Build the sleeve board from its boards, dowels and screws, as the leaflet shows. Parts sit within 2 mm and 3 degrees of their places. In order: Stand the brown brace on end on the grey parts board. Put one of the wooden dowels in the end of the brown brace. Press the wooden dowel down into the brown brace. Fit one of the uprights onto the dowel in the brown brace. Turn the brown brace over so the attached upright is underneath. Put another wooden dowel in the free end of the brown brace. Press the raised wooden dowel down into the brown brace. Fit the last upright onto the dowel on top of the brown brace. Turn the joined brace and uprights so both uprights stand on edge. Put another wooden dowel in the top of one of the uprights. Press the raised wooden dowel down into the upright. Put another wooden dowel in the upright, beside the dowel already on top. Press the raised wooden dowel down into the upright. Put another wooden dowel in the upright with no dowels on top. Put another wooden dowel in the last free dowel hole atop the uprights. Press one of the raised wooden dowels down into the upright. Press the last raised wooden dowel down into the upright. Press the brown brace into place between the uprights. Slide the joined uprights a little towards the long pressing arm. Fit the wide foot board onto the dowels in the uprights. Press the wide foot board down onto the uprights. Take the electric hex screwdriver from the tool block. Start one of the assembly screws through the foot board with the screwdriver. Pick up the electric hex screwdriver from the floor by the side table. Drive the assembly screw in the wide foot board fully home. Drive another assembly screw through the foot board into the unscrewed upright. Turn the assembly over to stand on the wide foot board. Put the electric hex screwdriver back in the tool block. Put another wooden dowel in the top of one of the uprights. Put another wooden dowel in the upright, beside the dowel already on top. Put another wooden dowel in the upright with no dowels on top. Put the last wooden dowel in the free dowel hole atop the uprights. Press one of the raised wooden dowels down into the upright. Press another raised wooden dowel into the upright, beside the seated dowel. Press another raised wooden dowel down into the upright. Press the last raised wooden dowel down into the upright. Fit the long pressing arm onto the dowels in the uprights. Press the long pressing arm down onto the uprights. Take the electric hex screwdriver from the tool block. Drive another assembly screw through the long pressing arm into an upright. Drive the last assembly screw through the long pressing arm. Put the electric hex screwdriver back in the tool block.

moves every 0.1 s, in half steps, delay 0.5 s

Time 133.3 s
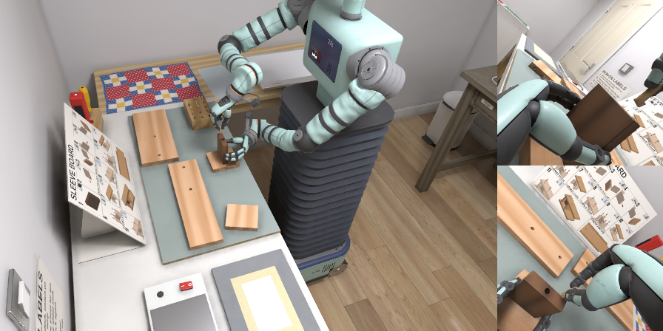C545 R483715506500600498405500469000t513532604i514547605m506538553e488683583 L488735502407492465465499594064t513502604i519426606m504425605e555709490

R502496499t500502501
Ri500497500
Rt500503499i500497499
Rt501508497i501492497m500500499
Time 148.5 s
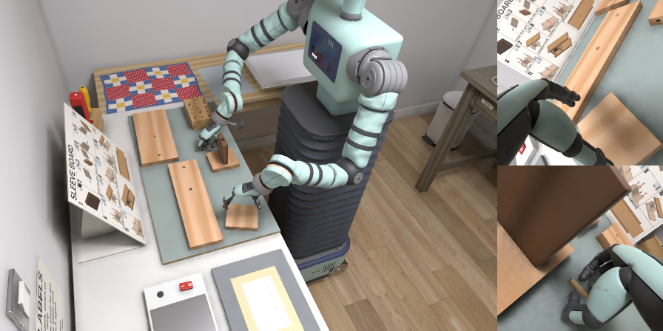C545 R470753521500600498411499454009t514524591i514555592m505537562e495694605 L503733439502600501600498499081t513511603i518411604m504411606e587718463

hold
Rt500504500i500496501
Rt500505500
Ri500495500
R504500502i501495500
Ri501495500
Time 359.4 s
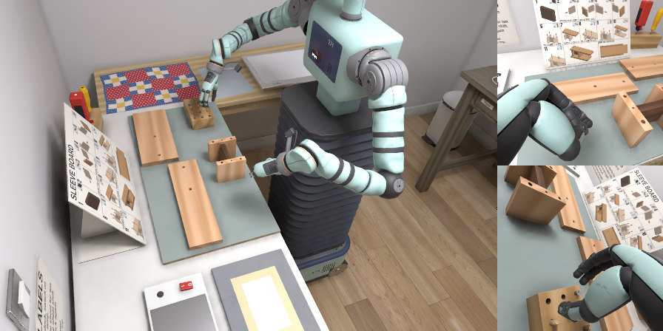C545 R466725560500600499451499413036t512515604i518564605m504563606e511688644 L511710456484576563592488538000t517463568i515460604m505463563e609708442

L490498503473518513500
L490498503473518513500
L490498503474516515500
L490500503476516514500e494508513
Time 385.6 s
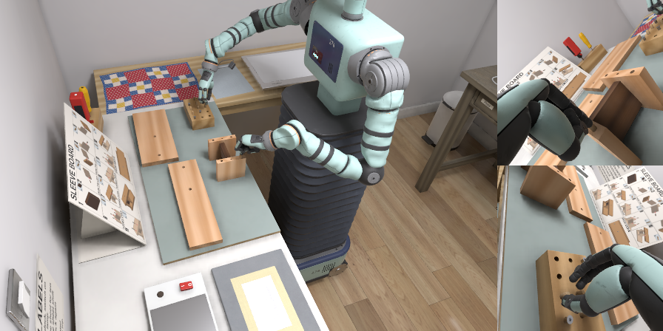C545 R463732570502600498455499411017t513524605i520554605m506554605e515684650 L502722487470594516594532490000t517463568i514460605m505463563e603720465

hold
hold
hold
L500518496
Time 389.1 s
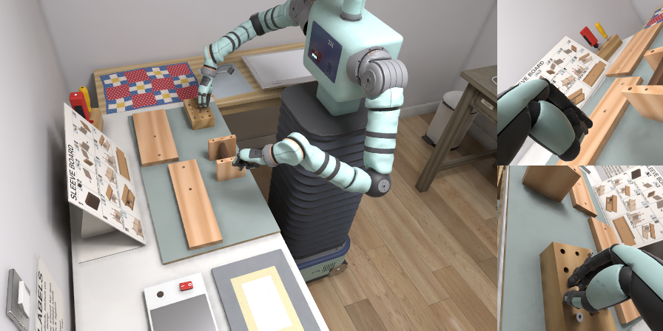C545 R462738570502600499455500411006t513530605i520548605m506548605e516687649 L501713459472595515595530490000t517463568i515461604m505463563e602712446

hold
Rt500506498i500498499m500496498
hold
R502494499
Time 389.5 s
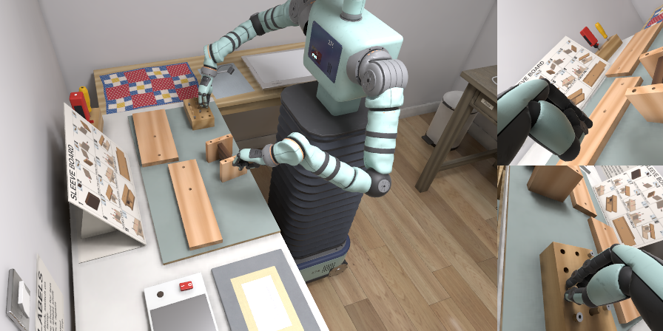C545 R463738570502600499455500411001t513532605i520545606m506546606e516687649 L501713459472595515595530490000t517463568i515461604m505463563e602712446

R502488499
R503478501
R503472501
R502470499
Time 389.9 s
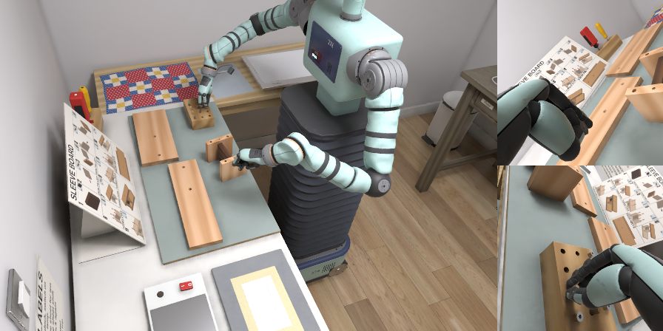C545 R462738570502600499455500411000t513534604i520545605m505546605e516687649 L501713459472595515595530490000t517463568i515461604m505463563e602712446

R502468496t500506498
R509464472
R515462443i499497499
R518464424t500506498e465518456
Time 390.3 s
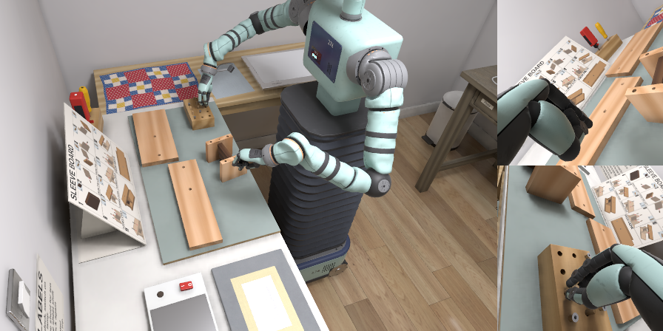C545 R463733570502600499454500411000t513534604i520545605m505546605e515685650 L501713459472595515595530490000t517463568i515461604m505463563e602712446

R520470416t500507498
R523472412m500496498
R523470412
R524472414
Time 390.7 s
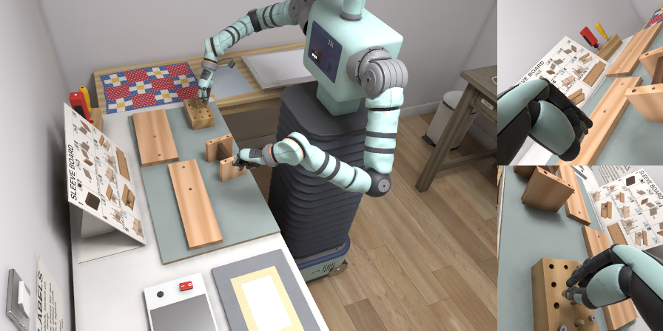C545 R464727564502600499455500411000t513534604i520545605m505546605e511683647 L501713459472595515595530490000t517463568i515461604m505463563e602712446

R524474414e467516424
R524478414
R524482414
R523490412
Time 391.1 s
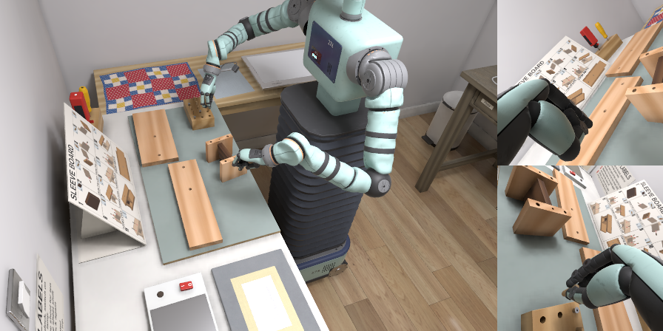C545 R469720542502600499454500411000t513534604i520545605m505546605e502688634 L501713459472595515595530490000t517463568i515461604m505463563e602712446

R522498411
R522500411
R525500411e501510411
R524500410
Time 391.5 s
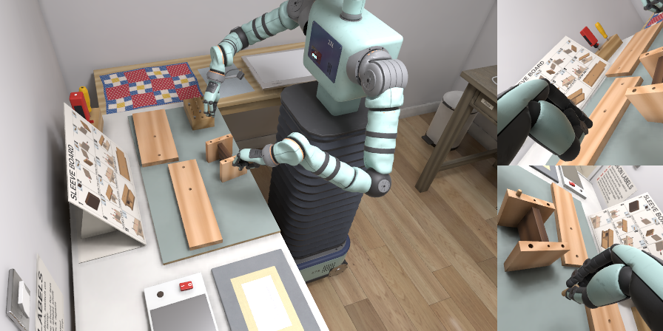C545 R473717525502600499454500411000t513534604i520545605m505546605e495690616 L501713459472595515595530490000t517463568i515461604m505463563e602712446

R520502412
R518508415
R518516424
R515516447
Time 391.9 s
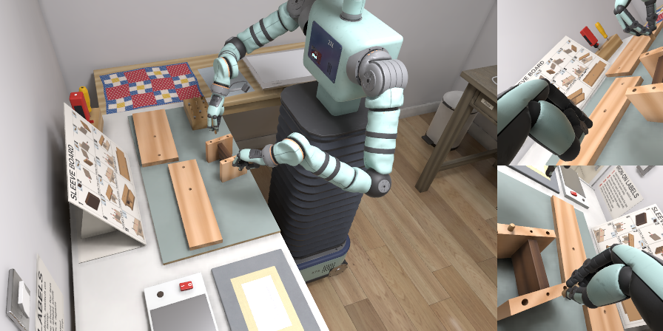C545 R478717505502600499455500411000t513534604i520545605m505546605e493692596 L501713459472595515595530490000t517463568i515461604m505463563e602712446

R511512471
R506506490
hold
hold
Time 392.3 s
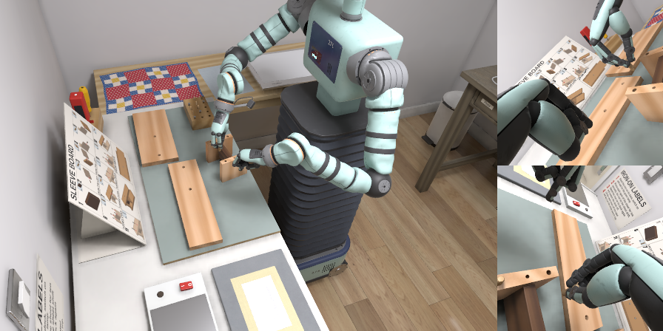C545 R482720485502600500455501411000t513534604i520545605m505546605e495691578 L501713459472595515595530490000t517463568i515461604m505463563e602712446

hold
hold
hold
hold
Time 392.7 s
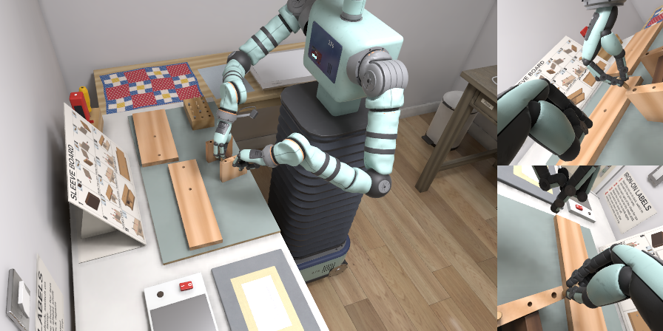C545 R484722481502600499455500411000t513534604i520545605m505546605e497691574 L501713459472595515595530490000t517463568i515461604m505463563e602712446

R501498506
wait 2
R501496502
hold
R505496504
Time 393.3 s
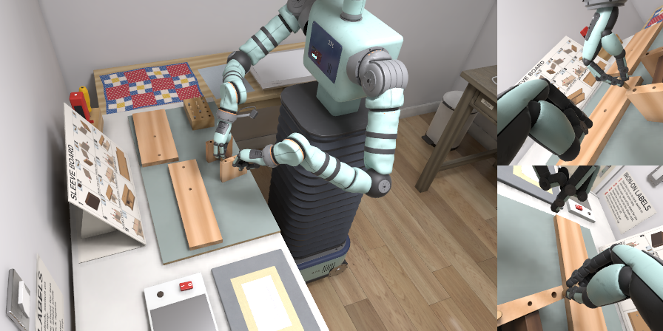C545 R484722481502600499455500411000t513534604i520545605m505546605e497691574 L501713459472595515595530490000t517463568i515461604m505463563e602712446

R512494505
R515494505
R515494505
R511496503
R505500501
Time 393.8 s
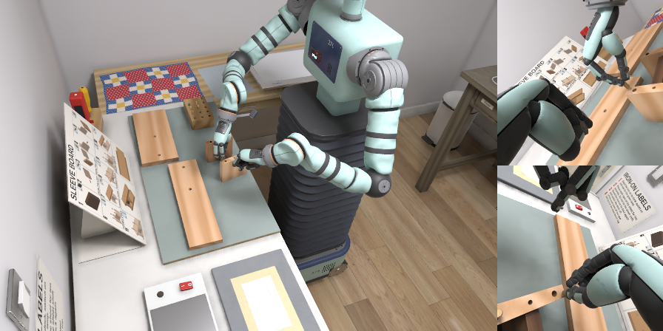C545 R484722481502600499455500411000t513534604i520545605m505546605e497691574 L501713459472595515595530490000t517463568i515461604m505463563e602712446

R502502503
R502502503
R502502503
R502504503
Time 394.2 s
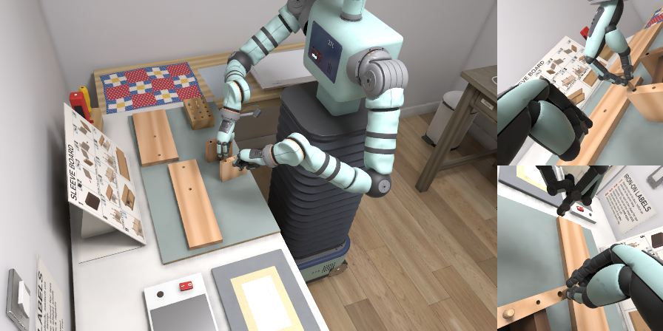C545 R487721482502600499454500411000t513534604i520545605m505546605e497692575 L501713459472595515595530490000t517463568i515461604m505463563e602712446

R502504503
hold
hold
hold
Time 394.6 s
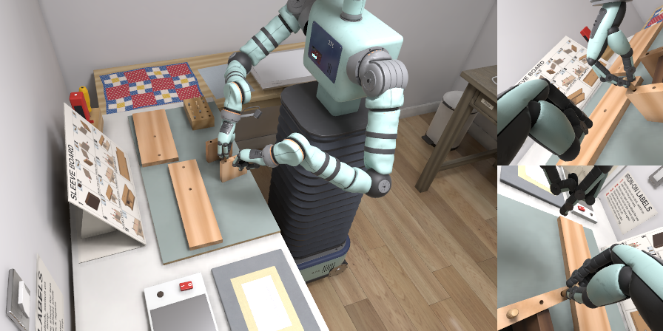C545 R487723482502600499455500411000t513534604i520545605m505546605e497693575 L501713459472595515595530490000t517463568i515461604m505463563e602712446

hold
R501496502t500500499i499500499m500501500
Rt500493500i500506500m500507501
Rt500489500i500508500m500510501
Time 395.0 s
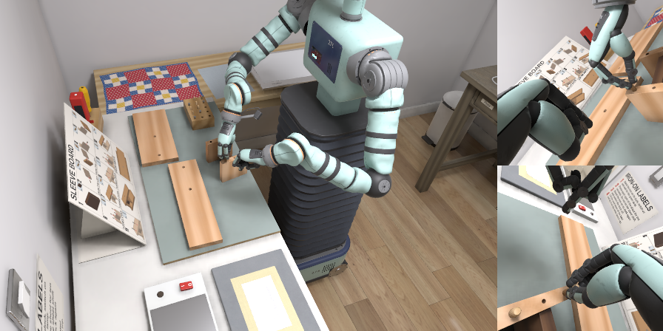C545 R487723482502600499455500411000t513535604i520545605m505545604e498693575 L501713459472595515595530490000t517463568i515461604m505463563e602712446

Ri500508500m500509501
Ri499505500m500507500
Rm501505500
hold
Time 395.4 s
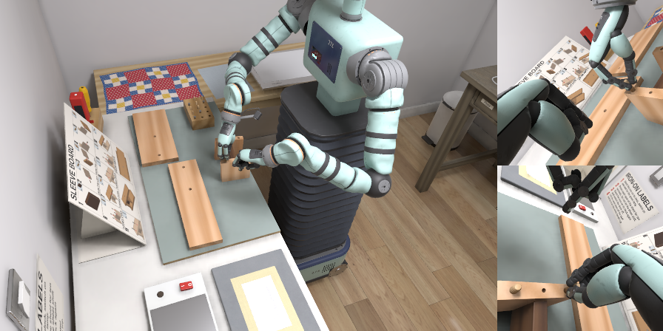C545 R487724482502600499455500411000t513534604i520547605m505546605e498693575 L501713459472595515595530490000t517463568i515461604m505463563e602712446

R502494503
R502484503m500499500
R498474508i500499500m500497500e483482503
R490464522i500498499
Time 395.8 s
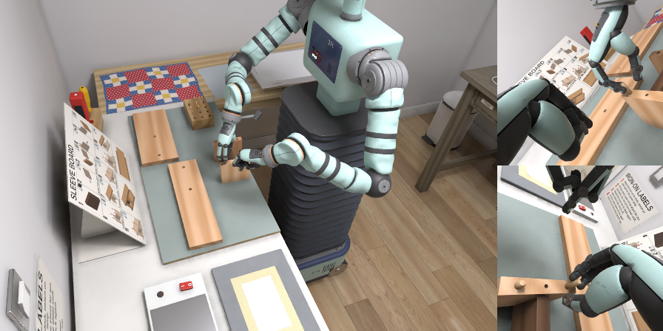C545 R487723482502600499455500411018t513525604i520556606m505556605e498693575 L501713459472595515595530490000t517463568i515461604m505463563e602712446

R480464542i500498500 L500496504
R470482564 L497496511
R464500581 L492498518
R463506587 L487496529
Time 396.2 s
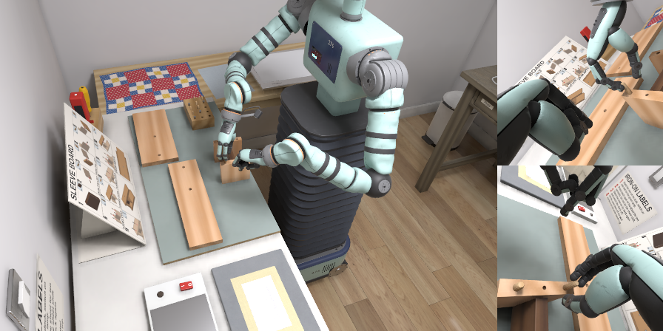C545 R486720483502600499455500411019t513524604i520556606m506556605e496691575 L501713459472595515595530490000t517463568i515461604m505463563e602712446

R461506588 L482494541
R460504586 L477496551e466516529
R460504586 L474498559
R462504585 L471500561
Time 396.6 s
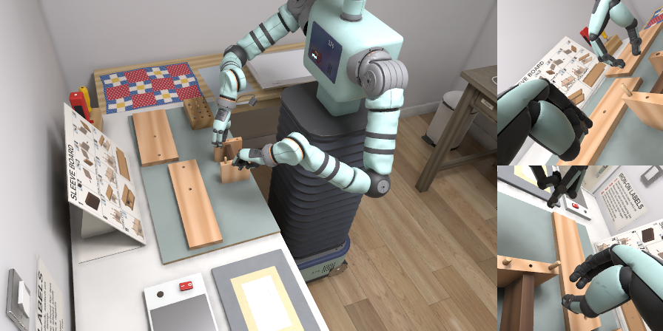C545 R480717495501600498454499411018t513524604i520554606m506555605e492690587 L500713460472595515595530490000t517463568i515461604m505463563e601712446

R462506585 L472502558
R460508586 L481508546
R462506585 L489512532
R462506582 L497512515
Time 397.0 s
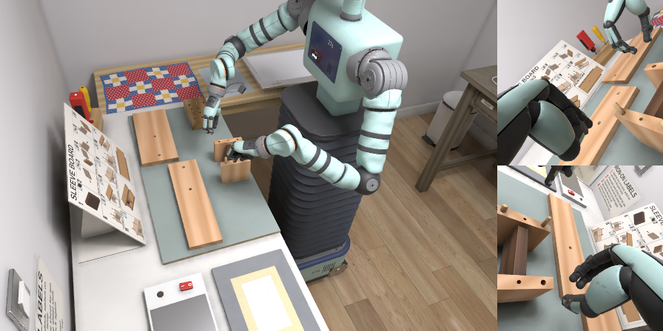C545 R470719516502600498455499411018t513524604i520554606m506555605e492690606 L494713473472595515595530490000t517463568i515461604m505463563e594715452

R463510580 L502510503
R467522578e527496549
R471532573
R476536563
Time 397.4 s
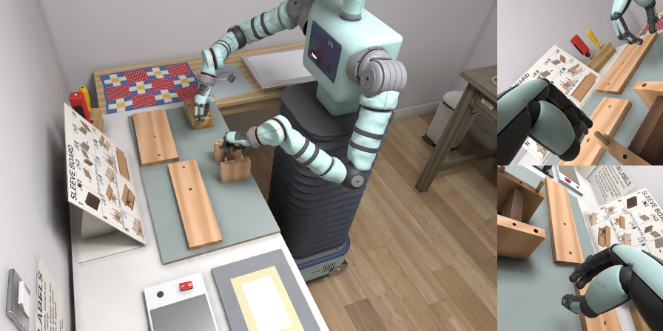C545 R461721535502600498455499411018t513524604i520554606m506555605e495687623 L489715482472595515595530490000t517463568i515461604m505463563e588717458

R483534550
R490524531
R494512517
R500504507
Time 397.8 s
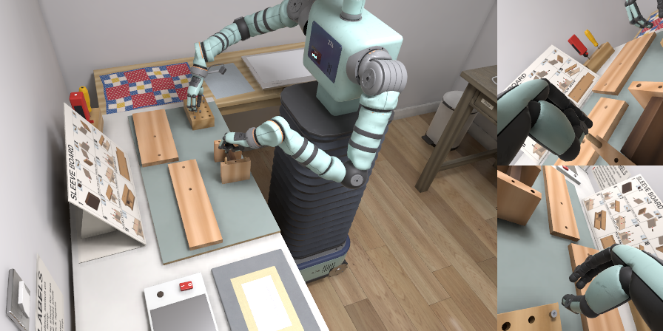C545 R453727552502600498455499411018t513524604i520554606m506555605e500685634 L489717482472595515595530490000t517463568i515461604m505463563e589718459

hold
hold
hold
hold
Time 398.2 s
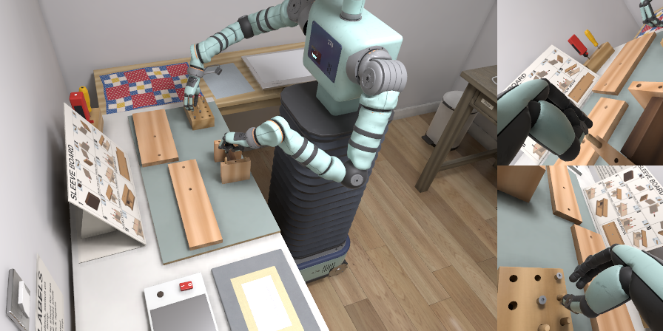C545 R451732558502600498455499411018t513524604i520554606m506555605e503685638 L489717482472595515595530490000t517463568i515461604m505463563e589717459

hold
R502496496
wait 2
L504496491
L506496483
L506500483
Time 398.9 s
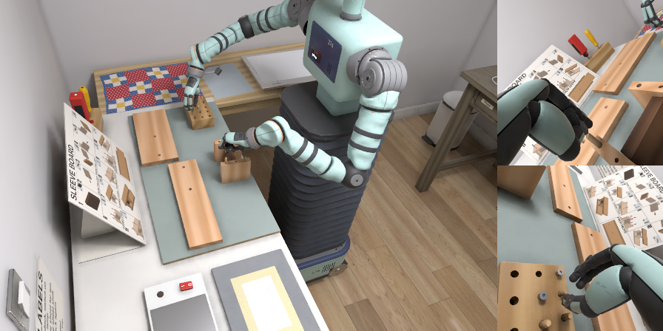C545 R451732559502600499455500411018t513524604i520554606m506555605e503685638 L489717482472595515595530490000t517463568i515461604m505463563e589717459

L504502486
L503500494
L503498498
hold
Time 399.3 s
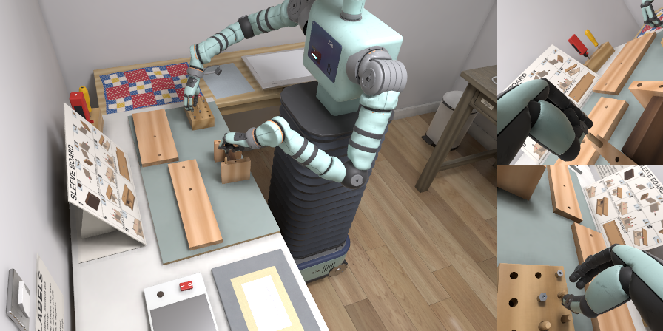C545 R451732558502600499455500411018t513524604i520554606m506555605e503686638 L490716480472595515595530490000t517463568i515461604m505463563e589717458

hold
L502500499
L502506499
L503510501
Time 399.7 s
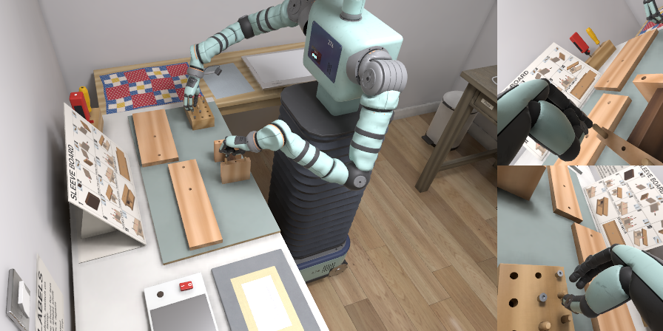C545 R451732558502600499455500411018t513524604i520554606m506555605e503686638 L490717478472595515595530490000t517463568i515461604m505463563e590717457

L503510501
L503512501
L502516499
R502498499 L502518499i500498501
L499520498
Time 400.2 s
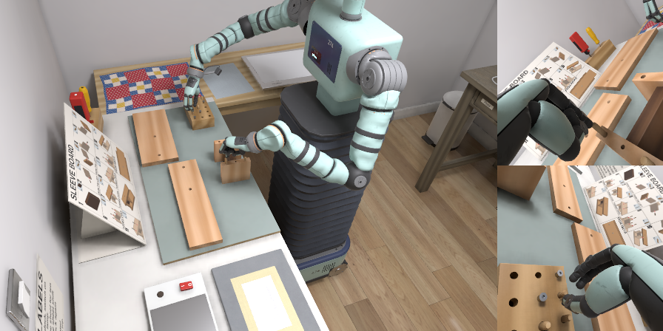C545 R451732558502600499455500411018t513524604i520554606m506555605e503686638 L490718478472595515595530490000t517463568i515461604m505463563e591717457

L498522497
L498524497
L496524498i499497501
L496526498
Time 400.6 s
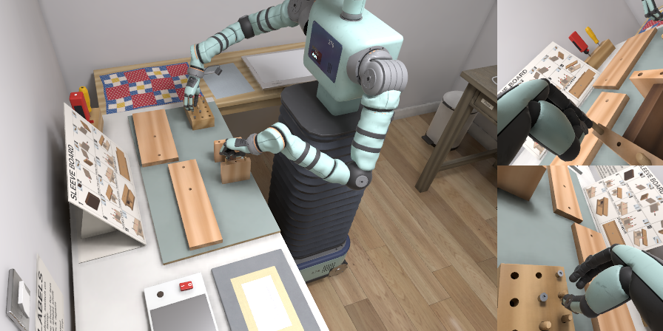C545 R451732558502600498455499411018t513524604i520554606m506555605e503686638 L490720478471595515595531490000t517463568i515462604m505463563e592717457

L496526498i499496501
L496528498
hold
L494528497i499493502
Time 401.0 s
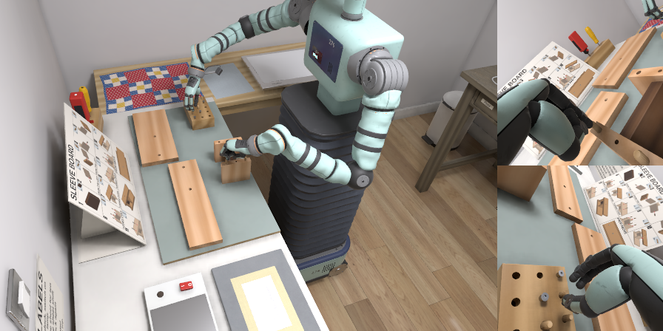C545 R451732558502600498455499411018t513524604i520554606m506555605e503686638 L490721478471594515595531490000t517463568i515462604m505463563e592717457

L494528497
L494528497
L494530497i498492502
hold
